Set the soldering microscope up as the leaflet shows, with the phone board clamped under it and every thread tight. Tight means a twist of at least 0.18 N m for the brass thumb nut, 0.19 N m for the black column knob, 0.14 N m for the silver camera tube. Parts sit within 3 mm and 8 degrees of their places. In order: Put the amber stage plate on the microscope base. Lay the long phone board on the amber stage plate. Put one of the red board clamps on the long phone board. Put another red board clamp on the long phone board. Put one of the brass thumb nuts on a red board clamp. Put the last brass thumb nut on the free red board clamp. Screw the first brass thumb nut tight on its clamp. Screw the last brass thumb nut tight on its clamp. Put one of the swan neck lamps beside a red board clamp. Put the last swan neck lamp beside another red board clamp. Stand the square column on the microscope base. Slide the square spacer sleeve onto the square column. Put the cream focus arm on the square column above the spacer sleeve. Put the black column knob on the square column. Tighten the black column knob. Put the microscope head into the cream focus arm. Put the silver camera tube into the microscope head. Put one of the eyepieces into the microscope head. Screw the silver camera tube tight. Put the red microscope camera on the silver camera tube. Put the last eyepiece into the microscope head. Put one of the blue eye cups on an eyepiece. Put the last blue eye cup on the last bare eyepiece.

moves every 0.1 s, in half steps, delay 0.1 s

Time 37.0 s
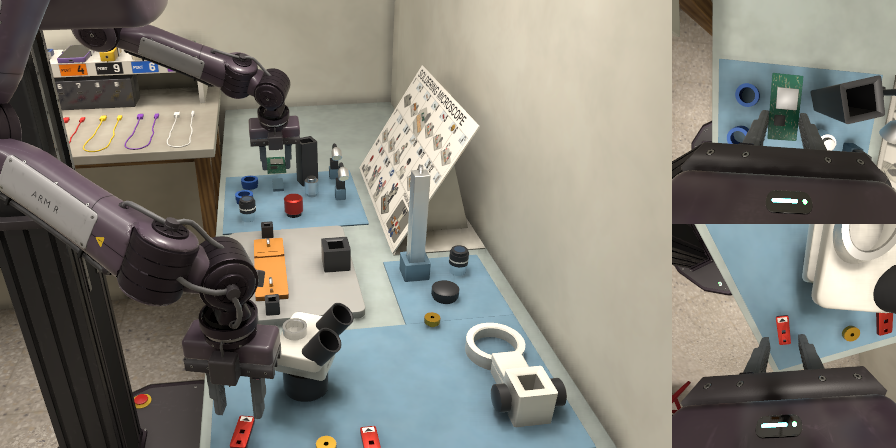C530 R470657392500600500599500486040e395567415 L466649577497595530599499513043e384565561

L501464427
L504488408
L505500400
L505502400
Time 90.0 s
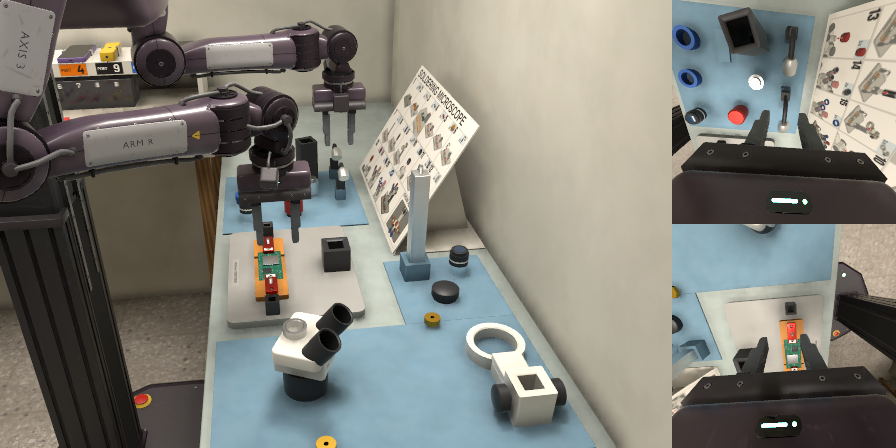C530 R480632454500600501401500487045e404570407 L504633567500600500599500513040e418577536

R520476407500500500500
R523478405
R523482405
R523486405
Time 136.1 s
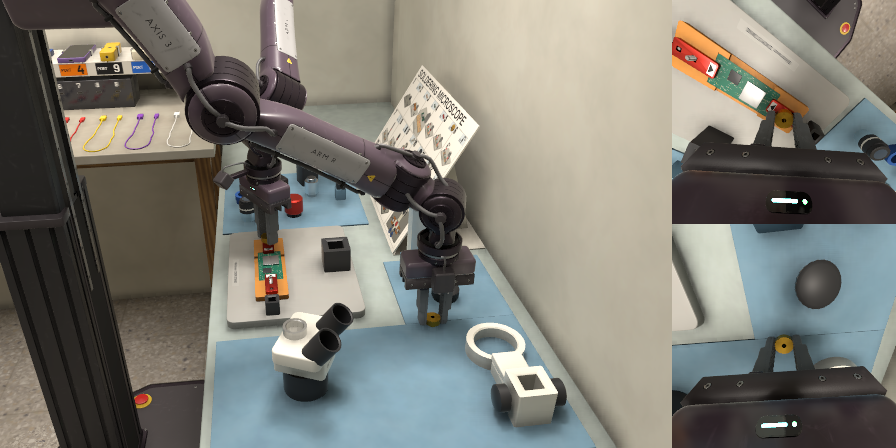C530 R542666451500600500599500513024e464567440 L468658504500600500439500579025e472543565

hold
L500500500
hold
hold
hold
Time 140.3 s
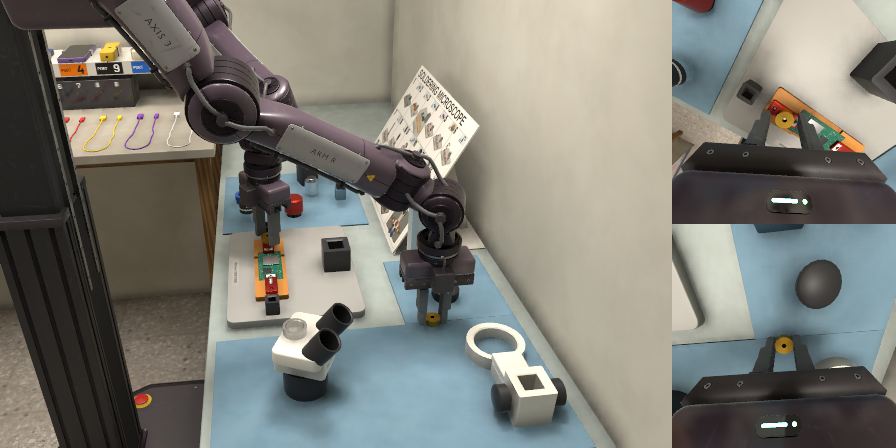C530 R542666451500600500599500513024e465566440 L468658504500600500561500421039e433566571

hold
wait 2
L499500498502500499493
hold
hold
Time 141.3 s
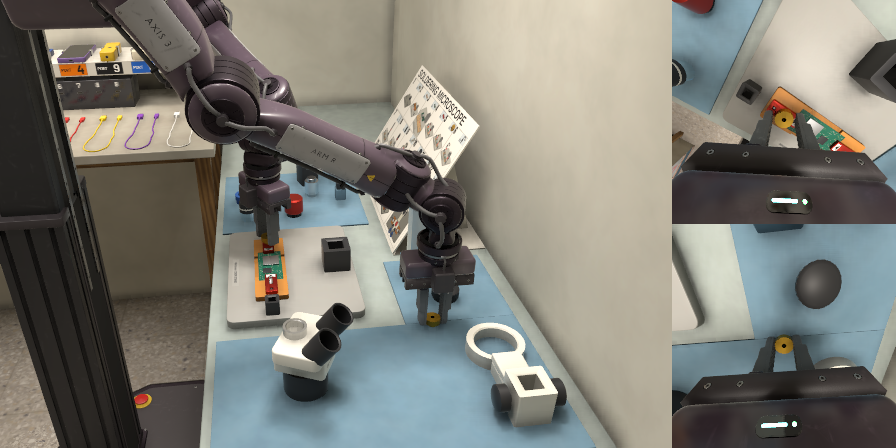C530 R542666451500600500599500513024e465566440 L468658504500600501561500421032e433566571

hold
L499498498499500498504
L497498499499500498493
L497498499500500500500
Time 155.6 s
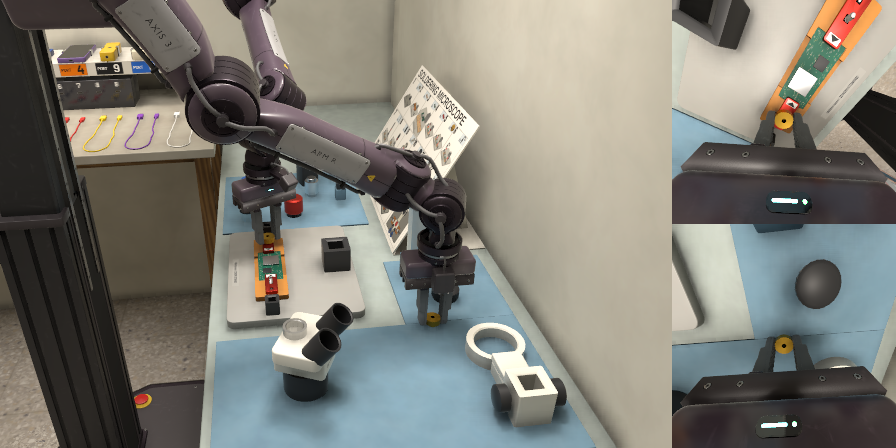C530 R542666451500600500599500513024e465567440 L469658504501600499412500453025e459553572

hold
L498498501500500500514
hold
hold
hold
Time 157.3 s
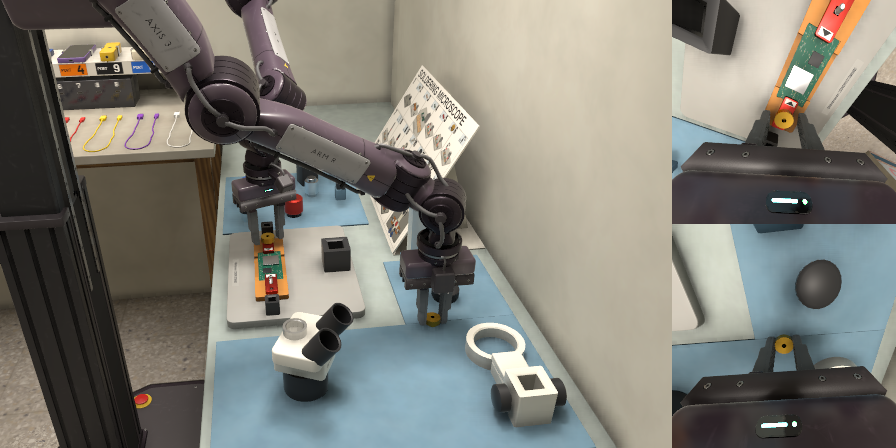C530 R542666451500600500599500513024e465566440 L468658504501600500411500454039e459553571

hold
L498500501500500500504
L498500501500500500493
hold
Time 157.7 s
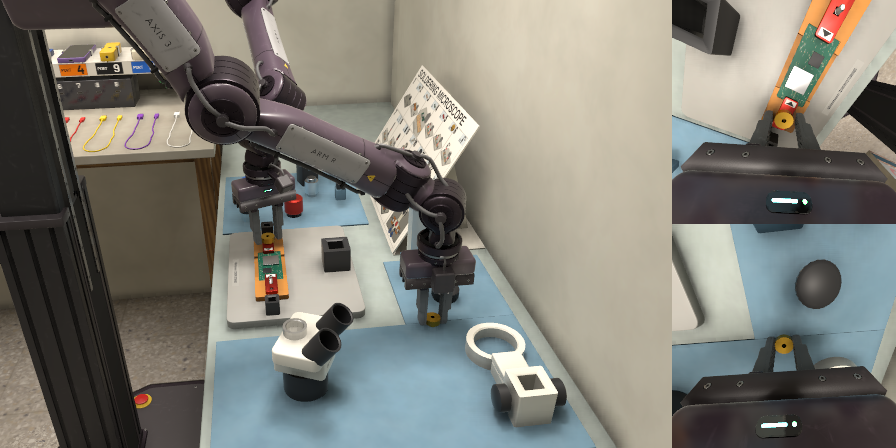C530 R542666451500600500599500513024e465566440 L469658504501600500411501454032e459553571

L499498498500500500493
L499498498500500500504
L499498498500500500504
L499498498500500500504
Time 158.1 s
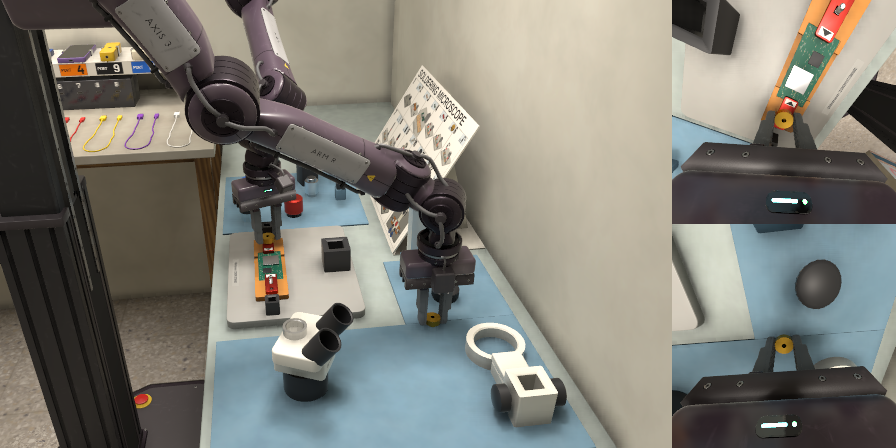C530 R542666451500600500599500513024e465566440 L468658504501600500411501454026e459553571

hold
hold
hold
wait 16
L498500501500504500500
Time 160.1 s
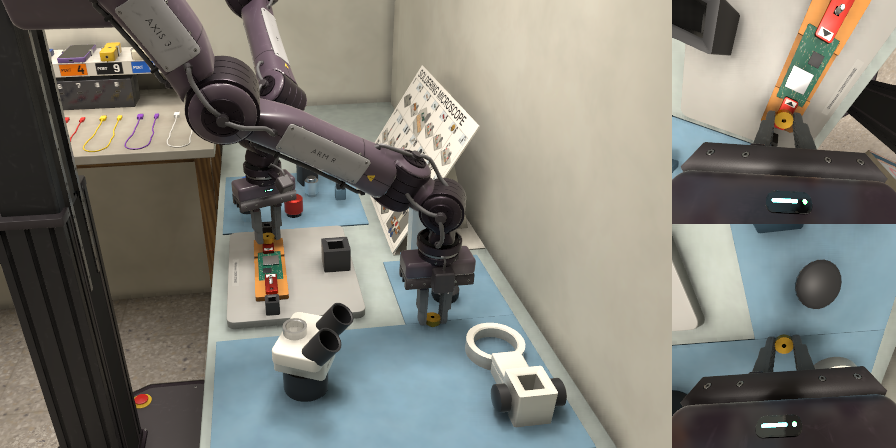C530 R542666451500600500599500513024e465566440 L468658504500600500411500454025e459553571

L498500501500516500500
L498500501500526500500
L498500501500528500500
L498500501500530500500
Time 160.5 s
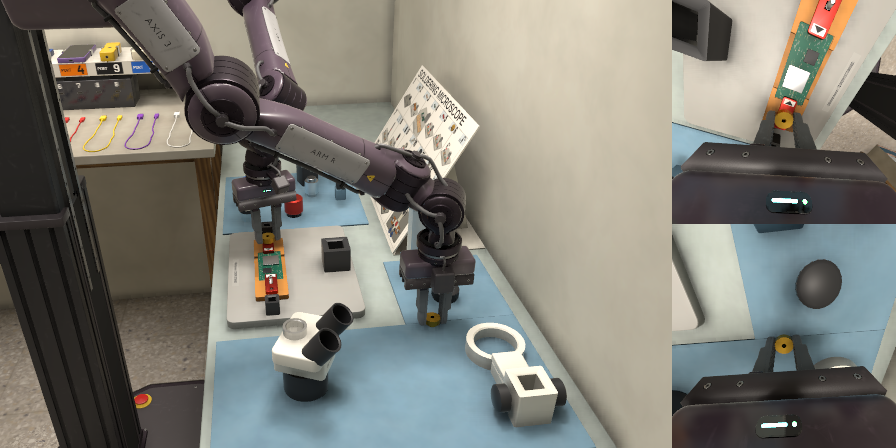C530 R542666451500600500599500513024e465566440 L468658504500600500405500469025e461551571

L498500501500530500500
L500500500500530500500
L500500500500530500500
L500500500502530499500
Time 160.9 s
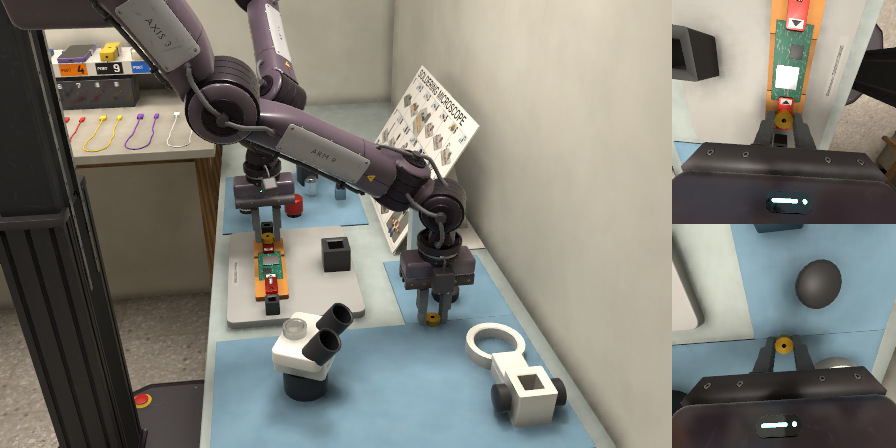C530 R542666451500600500599500513024e465566440 L468658504500600500401500490025e464549570

L497498499502530499500
L497498499500530500500
L497498499500530500500
L497498499500530500500
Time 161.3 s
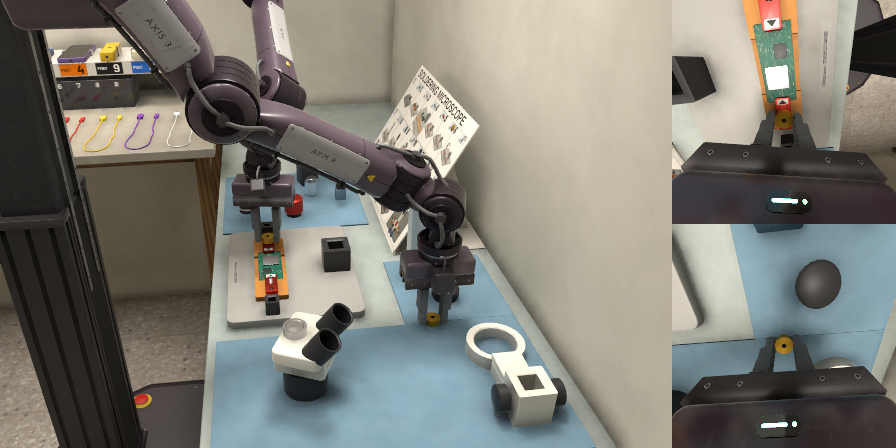C530 R542666451500600500599500513024e465567440 L468658504500600500401500516025e466547568

L499498498500530500500
L499498498500528500500
L499498498500528500500
L499498498500530500500
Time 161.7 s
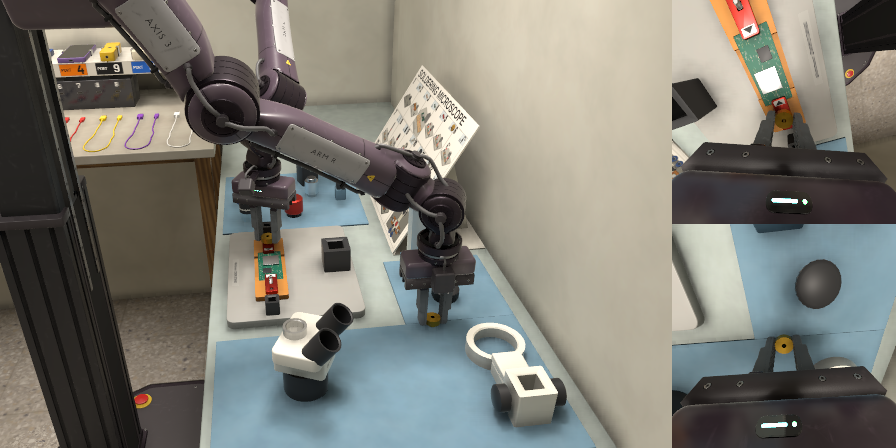C530 R542666451500600500599500513024e465567440 L468658504500600500406500535025e469545567

L499498498500530500500
L500498500502526499500
L500498500502514499500
L500498500500504500500
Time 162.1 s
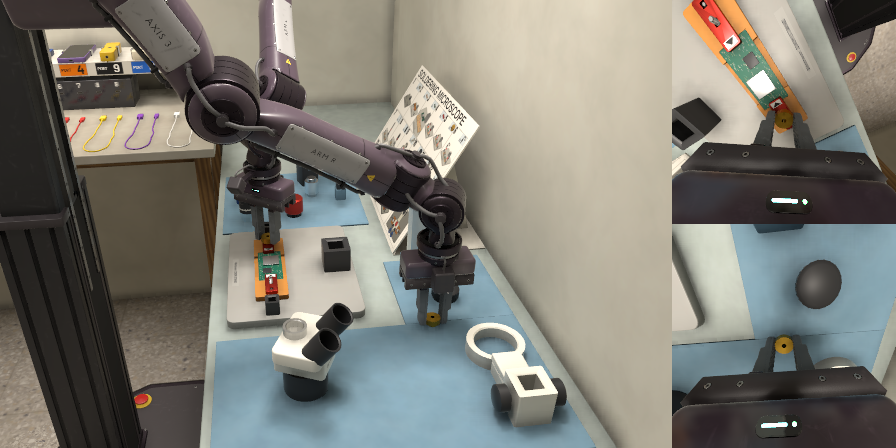C530 R542666451500600500599500513024e465567440 L468658504501600500416500554025e471544565

hold
hold
L497498499500500500515
hold
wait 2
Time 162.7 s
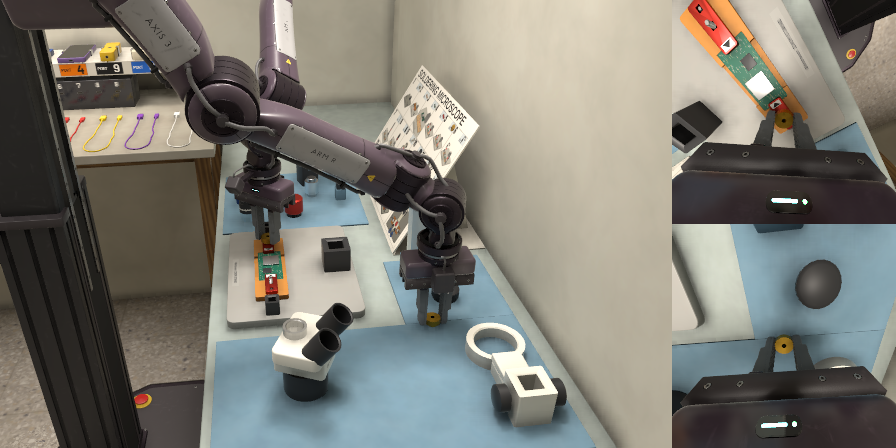C530 R542666451500600500599500513024e465566440 L468658504500600500416500554030e471544565

hold
L500500500
hold
hold
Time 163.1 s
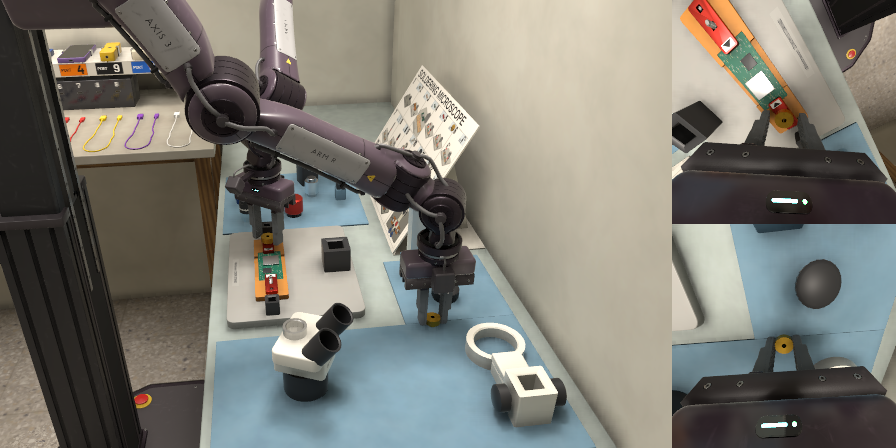C530 R542666451500600500599500513024e465567440 L469658504500600500416500554040e471544565

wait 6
L497498499500492500500
L497498499500470500500
L497500499500448500500
L498500501500440500500
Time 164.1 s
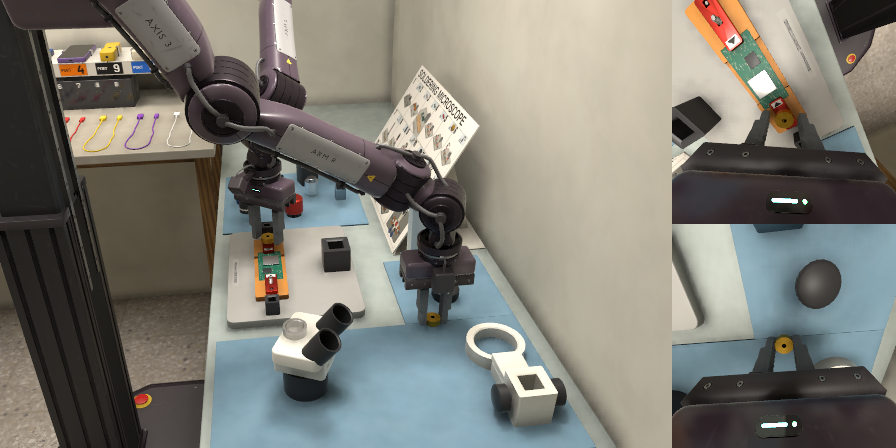C530 R542666451500600500599500513024e465567440 L468658504500600500406500534040e469545567

L498500501500440500500
L498500501499440498500
L498498501499442498500
L497498499500442500500
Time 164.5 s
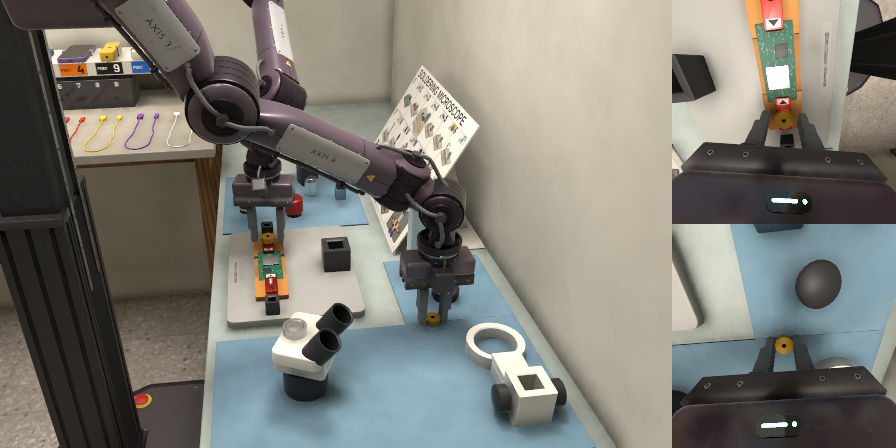C530 R542666451500600500599500513024e465567440 L468658504500600499401500489040e463549570

L499500498500440500500
L499500498500440500500
L499498498500440500500
L499498498500440500500
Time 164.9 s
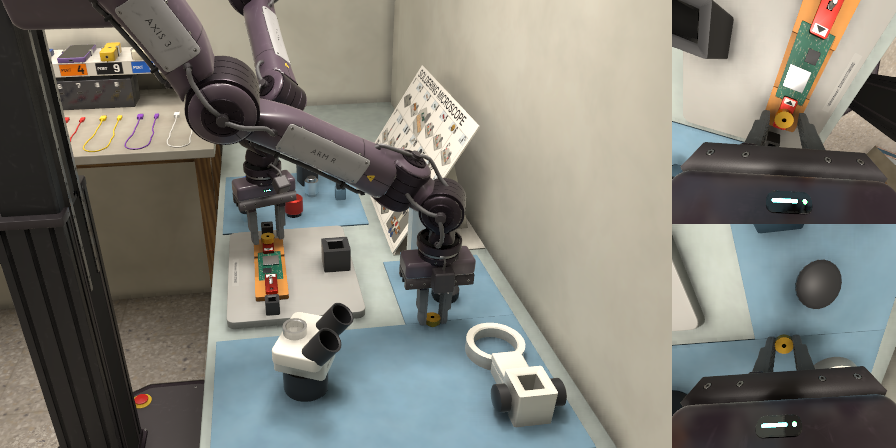C530 R542666451500600500599500513024e465566440 L468658504500600499417500445040e458553572

L500500500500442500500
L499500498500442500500
L497498499500440500500
L497498499499440498500
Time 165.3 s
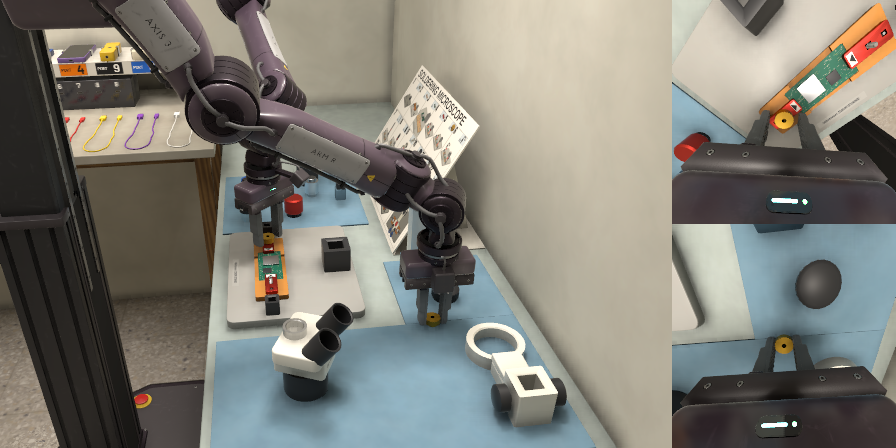C530 R542666451500600500599500513024e465566440 L469658504500600500445500416040e452556573

L499500498501442497500
L499500498500442500500
L499498498500440500500
L498500501500440500500
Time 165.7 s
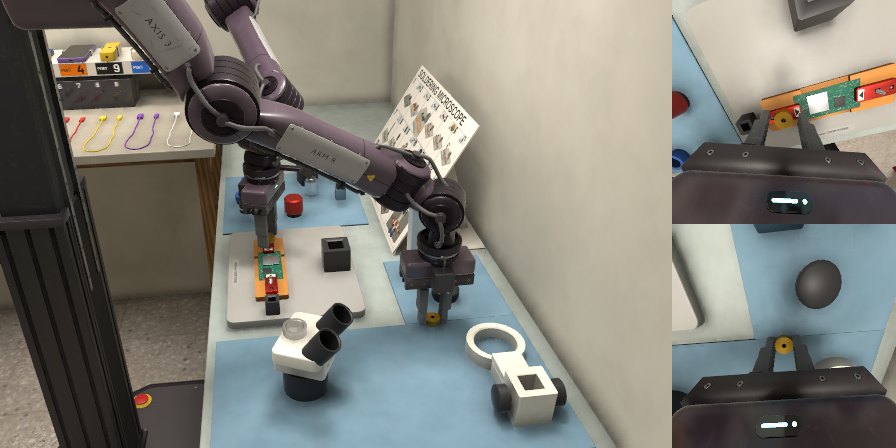C530 R542666451500600500599500513024e465566440 L469658504501600500494500400040e446560573

L497500499500440500500
L497500499500440500500
L499498498500442500500
L500498500500442500500
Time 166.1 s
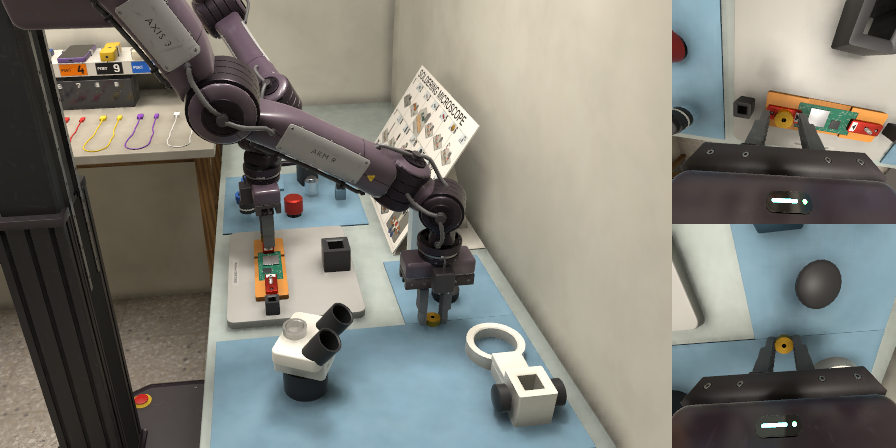C530 R542666451500600500599500513024e465566440 L468658504500600500534500406040e440563572

L497500499499442498500
L497500499499440498500
L498498501500440500500
L499498498500448500500
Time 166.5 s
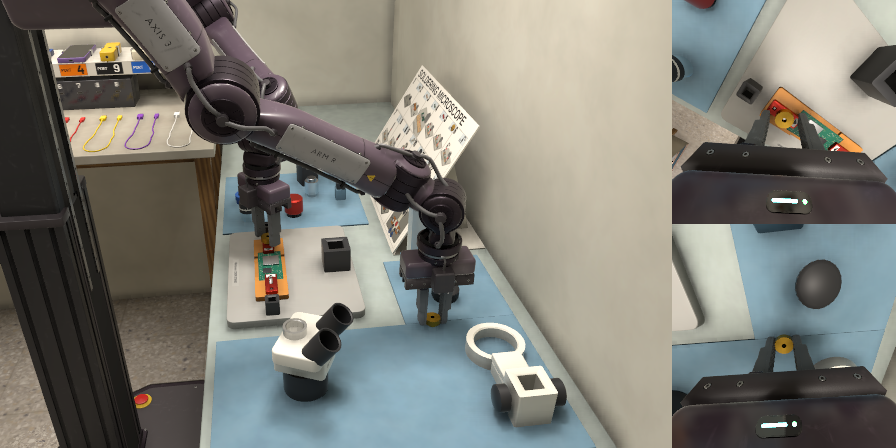C530 R542666451500600500599500513024e465566440 L468658504501600499573499431040e433566572

L499500498500472500500
hold
hold
hold
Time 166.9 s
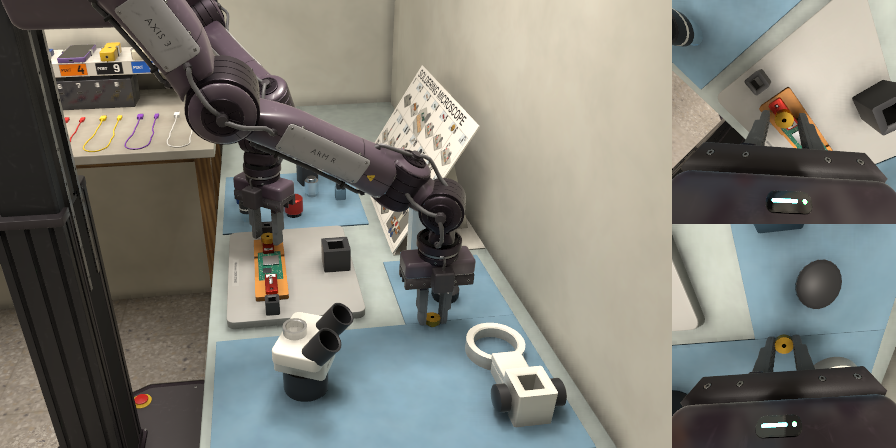C530 R542666451500600500599500513024e465566440 L468658504501600500584499446040e431566571

L499498498
hold
hold
L499500498500500500493
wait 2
L498498501502500499493
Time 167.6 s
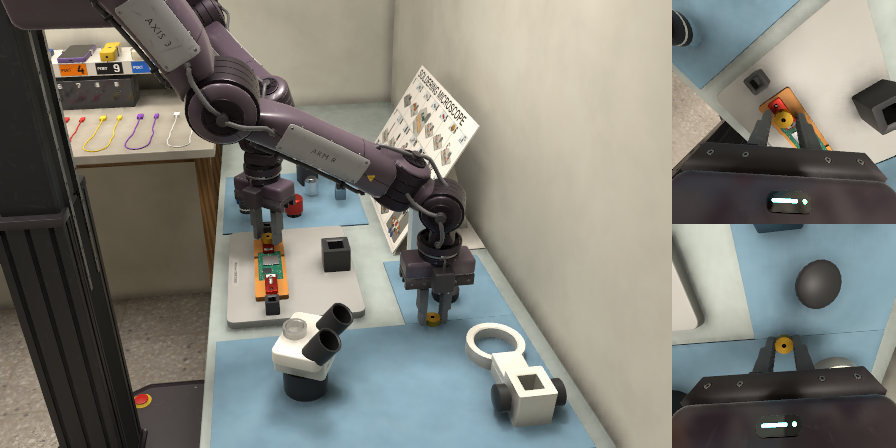C530 R542666451500600500599500513024e465566440 L469658504501600500584499446033e431566571

hold
L497500499500500500493
hold
L499500498500500500493
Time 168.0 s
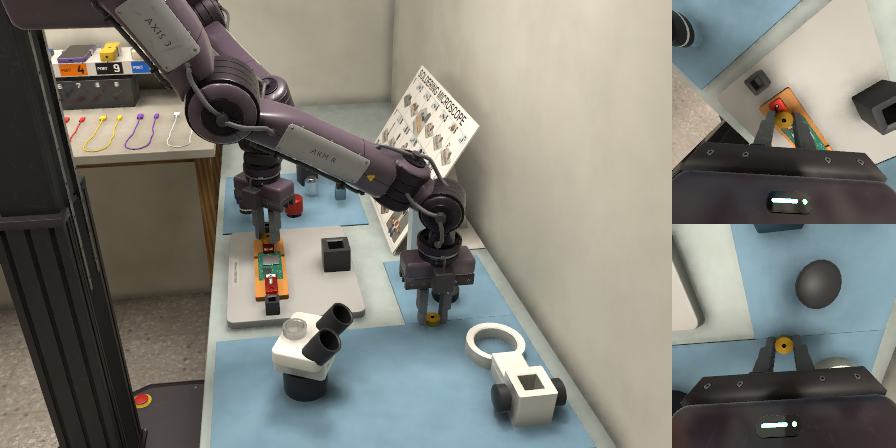C530 R542666451500600500599500513024e465566440 L468658504501600500584499446025e431566571

hold
hold
hold
hold
hold
L499498498
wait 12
L499498498500510500500
L499498498500538500500
L499498498500564500500
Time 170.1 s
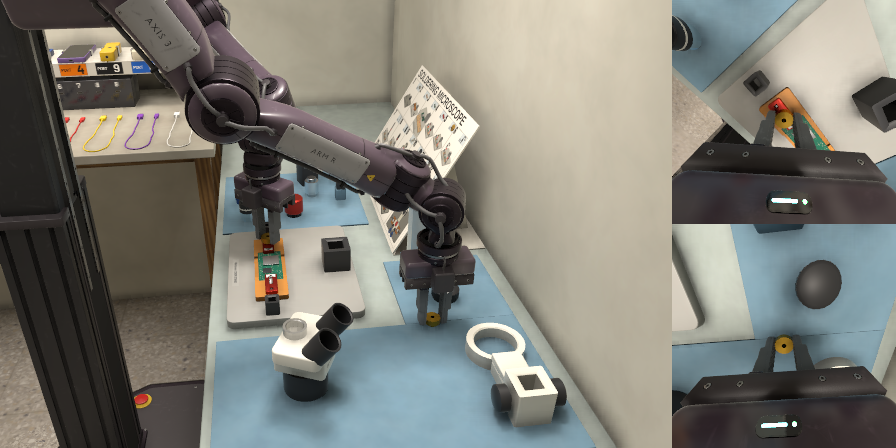C530 R542666451500600500599500513024e465566440 L468658504501600500572499430025e433566571

L497498499500574500500
L497498499500576500500
L497498499500576500500
L497498499500576500500
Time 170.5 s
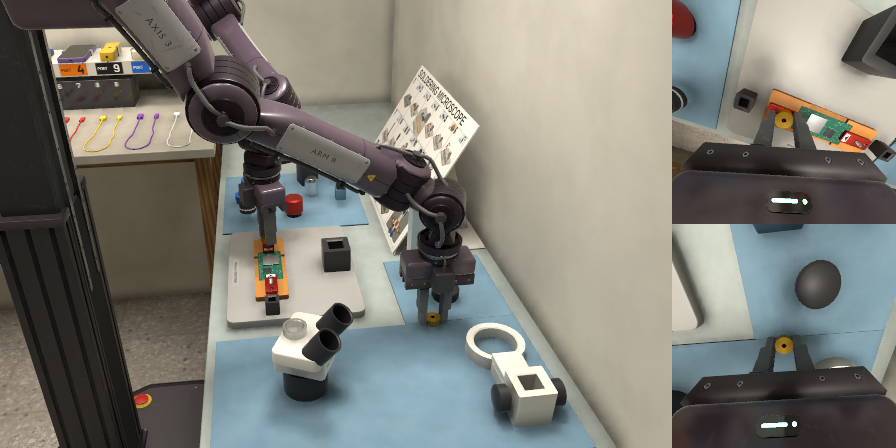C530 R542666451500600500599500513024e465566440 L469658504501600500529499404025e442562573

L497498499502576499500
L497498499502574499500
L497498499500574500500
L497498499500574500500
